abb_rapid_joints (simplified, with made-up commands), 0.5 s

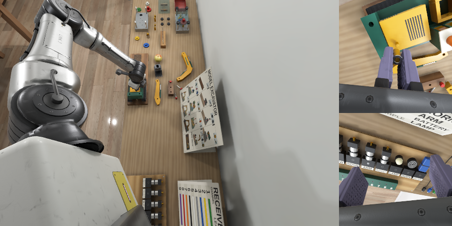R joints -57 2 0 142 0 -86 1, 60 -239 210, -2 -1 -100, 2 -100 1, 94. L joints 45 80 -102 100 57 -51 -17, 250 548 164, -14 20 -97, 83 55 0, 11. Torso joints 614. Base. Head 61 69. Camera 187 49 937, 18 31 -93, 87 -49 0
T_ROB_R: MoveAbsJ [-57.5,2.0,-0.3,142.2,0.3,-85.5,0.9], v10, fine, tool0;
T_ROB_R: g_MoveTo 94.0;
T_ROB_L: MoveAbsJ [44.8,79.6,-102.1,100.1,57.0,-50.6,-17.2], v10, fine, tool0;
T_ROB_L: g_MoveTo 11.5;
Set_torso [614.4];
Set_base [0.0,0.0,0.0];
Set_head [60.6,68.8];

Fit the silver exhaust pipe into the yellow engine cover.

T_ROB_L: MoveAbsJ [44.3,78.8,-102.2,98.3,57.4,-49.5,-17.7], v20, fine, tool0;
T_ROB_L: g_MoveTo 0.0;
Set_head [60.5,68.8];
